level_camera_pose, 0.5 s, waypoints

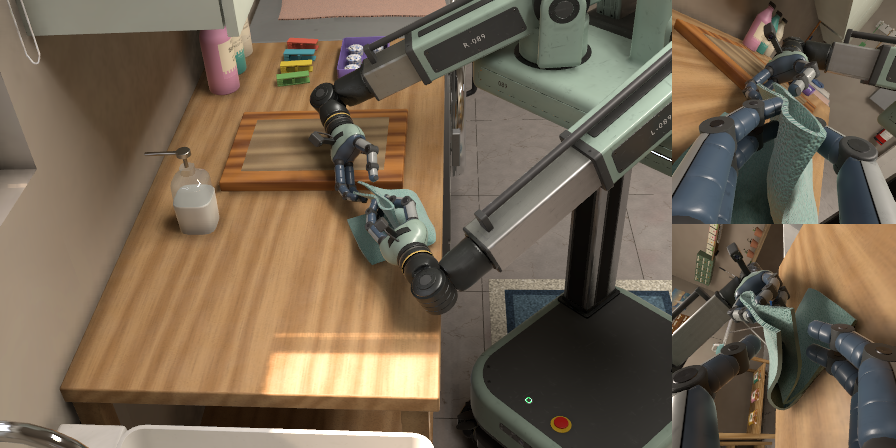R -32 982 1335, 28 23 -93, -55 84 5, 40, tips 0 -29 145, 12 28 146, -12 28 147. L 0 970 1251, -30 0 95, 80 -55 25, 3, tips 0 12 146, 12 -7 148, -12 -8 147. Camera 1051, -6 62 78, 100 9 0
R492745584528523407445584505040t500500500i500500500m500500500 L500743563470500595580445525003t500500500i500500500m500500500

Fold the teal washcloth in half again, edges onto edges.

R494746578526517405442581499040 L500743563470500595580445525000t500489495i500510496m500509496
